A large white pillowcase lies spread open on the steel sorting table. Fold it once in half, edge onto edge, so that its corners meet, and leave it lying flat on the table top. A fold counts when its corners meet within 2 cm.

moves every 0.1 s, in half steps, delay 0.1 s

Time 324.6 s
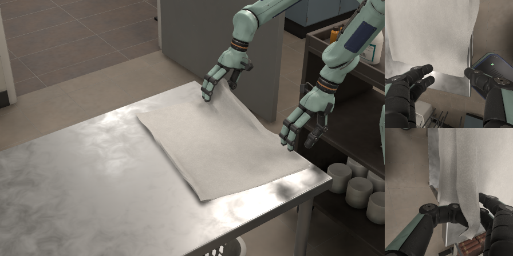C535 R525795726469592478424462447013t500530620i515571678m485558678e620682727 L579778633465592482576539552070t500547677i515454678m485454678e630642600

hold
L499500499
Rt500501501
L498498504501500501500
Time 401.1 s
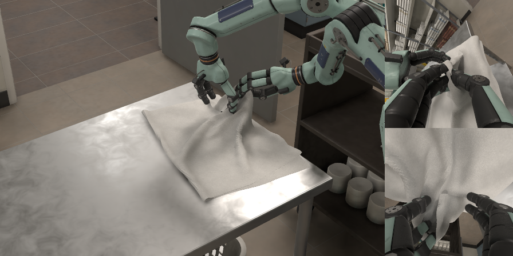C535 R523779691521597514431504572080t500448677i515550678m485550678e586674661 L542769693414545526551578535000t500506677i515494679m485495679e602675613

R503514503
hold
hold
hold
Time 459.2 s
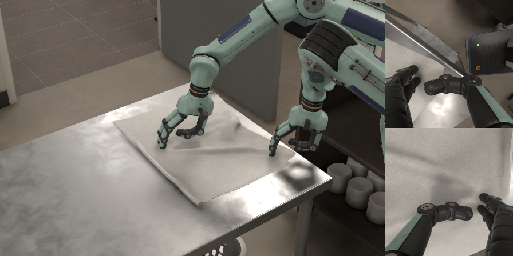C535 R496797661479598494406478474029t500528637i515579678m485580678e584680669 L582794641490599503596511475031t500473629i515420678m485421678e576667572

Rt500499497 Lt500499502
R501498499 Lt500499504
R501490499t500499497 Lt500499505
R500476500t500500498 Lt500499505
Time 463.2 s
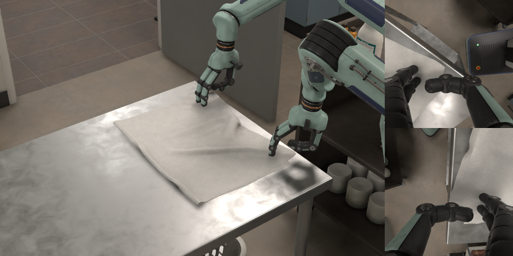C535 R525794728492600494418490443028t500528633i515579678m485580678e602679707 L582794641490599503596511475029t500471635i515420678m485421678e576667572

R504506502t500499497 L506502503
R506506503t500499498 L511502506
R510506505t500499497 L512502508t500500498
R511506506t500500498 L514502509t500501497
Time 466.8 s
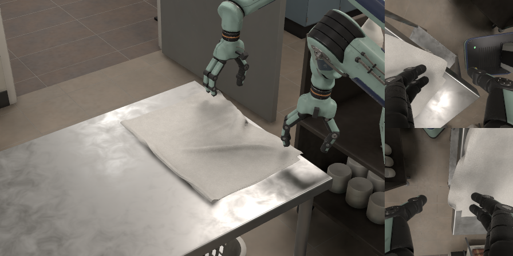C535 R530785731493600495418491443097t500438677i515557678m485558678e607671707 L588785646490599502597511478091t500556677i515442678m485443678e582661575

R503484503495500507500t500510499i500488500m500488500 L497484511498478507500t500491500i500512500m500511500
R505490506494500508500t500509500i500488500m500488500 L498490513497472511500t500489500i500512500m500512500
R504494507493500510500t500507500i500488500m500488500 L499494514497468511500t500489500i500512500m500512500
R504496504493500510500t500507500i500489500m500488500 L499496517498466513500t500489500i500512500m500512500
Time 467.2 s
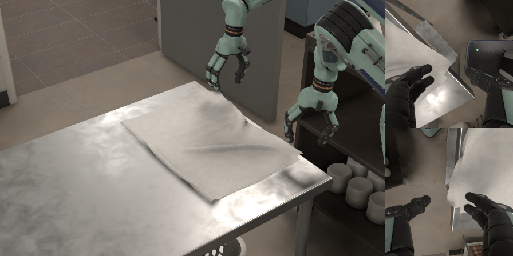C535 R530782732487599491419484443073t500449677i515543678m485544678e611669710 L588782648483599498599517496066t500544677i515456678m485457678e588658581

R504498504493500510500t500508500i500495500m500495500 L498496515498466513500t500494499i500505499m500504499
R504496504493500510500t500510500i500495500m500495500 L497496514497468511500t500499500i500501500m500501500
R507494507493500510500t500502500i500499500m500499500 L495494515497466511500t500499500i500502500m500502500
R505494506494500511500t500505499i500493499m500493499 L497494517497466511500t500494500i500505500m500505500
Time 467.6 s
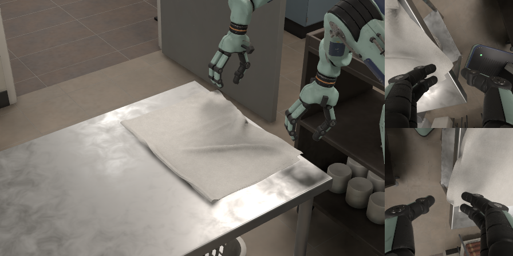C535 R531782733480597486421476444057t500458677i515537678m485537678e616668714 L587782651476597491595525521055t500539676i515462678m485462678e595657590

R504496504494500511500t500501500i500499500m500499500 L498494518498468513500t500486497i500511498m500511498
R504496504493500510500t500505500m500499500 L497496517497468514500t500499500i500501500m500501500
R504494507493502510500t500502500i500499500m500499500 L495496515495468513500
R503494506494500508500t500509499i500494499m500494499 L497496514497470511500
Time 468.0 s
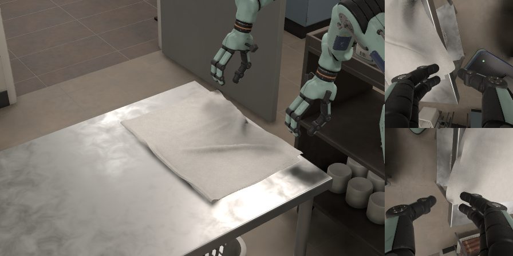C535 R532780734473594481422467446051t500461676i515535678m485535678e620668718 L586780655471594482584534542045t500534676i515466678m485467677e602658599

R503496503495500507500t500502500i500501500m500501500 L498498510500476508500
R503498500497500506500i500502500 L498498507500482506500
L498498504498490504500
R501500501499500501500
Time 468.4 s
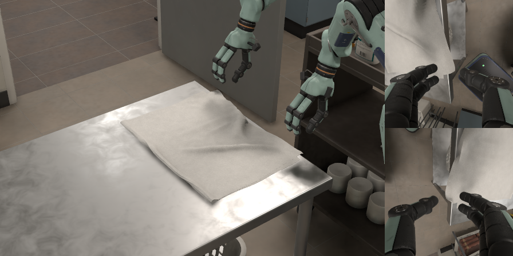C535 R532780735469593479424463447049t500464676i515535678m485535678e623668720 L585780656469592477576538553049t500536676i515465678m485465678e606659604

R500500500
hold
hold
hold
R499510501497500506500 L501508499496500504500
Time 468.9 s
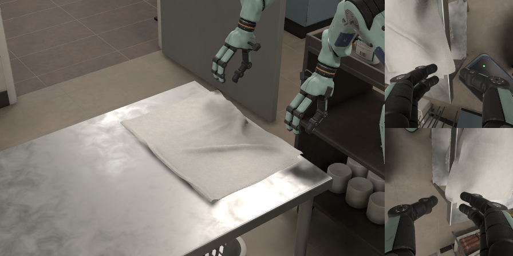C535 R532780735469593479424463447049t500463676i515535678m485535678e623668721 L585780656469592477576538553049t500536676i515465678m485465678e606659604

R498520504491500511500 L504518499493500510500
R500530506488500517500 L507528499491500517500
R498532507486500521500 L504532499489500521500
R497534506485500522500 L506534497486502521500
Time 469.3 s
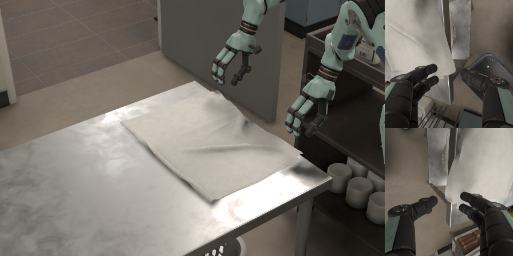C535 R531784735463589474427455449050t500463676i515535678m485535678e626672725 L586783656463589473573545551049t500536676i515465678m485465678e610661609

R494534505485500522500 L506534497486502521500
R493536504485500522500 L501536499486500521500
R492534500485500522500 L499534496485500522500
R490534495485500522500 L495532494485500522500
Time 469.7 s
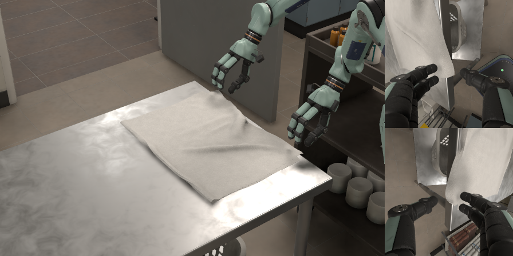C535 R530792736449578464436437455050t500463676i515535678m485536678e634687738 L586791655449578464564563545049t500536676i515465678m485465678e621672623

R489530494486500521500 L493528493486500521500
R489522494488500517500 L489520491490500515500
R486514491493500510500 L486512488494500508500
R485506487497500506500 L484506485498500504500
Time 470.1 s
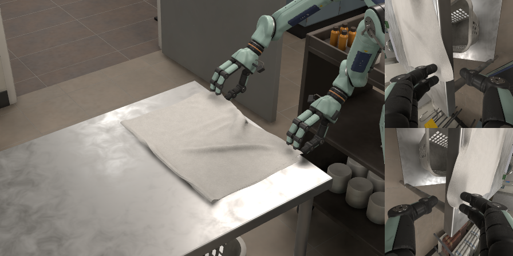C535 R527797735440568458444427461050t500463676i515535678m485536678e638698743 L584796654440568458556573539049t500536676i515465678m485465678e627679628

R484500485 L481502485
R483496488 L482498487
R483494488 L482494489
R488490490 L488490492
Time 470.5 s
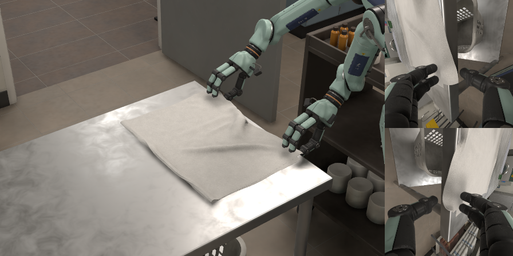C535 R524797732439566457446425462050t500463676i515535678m485536678e636700742 L580796651439566457554575538049t500536676i515465678m485465678e625679627

R493486493 L493486495
R497482497 L499482499
R500480500 L501478499
R500478500 L501478499
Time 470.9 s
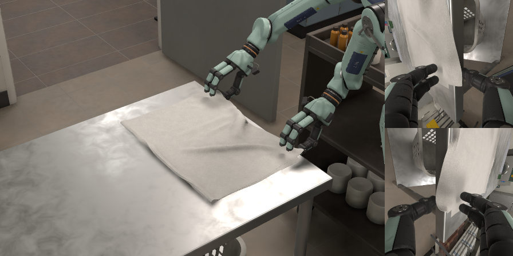C535 R522795731439566457446425462050t500463676i515535678m485536678e636698742 L579794650439566457554575538049t500536676i515465678m485465678e624677626

R501476499 L500480500
R500478497 L497480500
R497480497 L496480498
R496486496 L496484496
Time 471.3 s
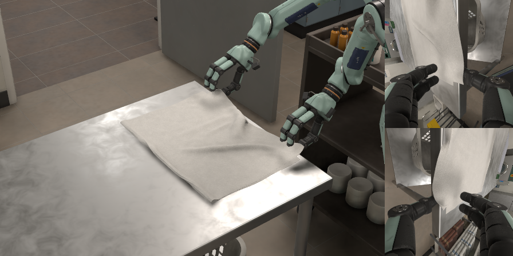C535 R522789731438566457446425462050t500463676i515535678m485536678e636694741 L578789650439567457554575539049t500536676i515465678m485465678e624673624

R497490497 L496490496
R499496499
hold
L500498500
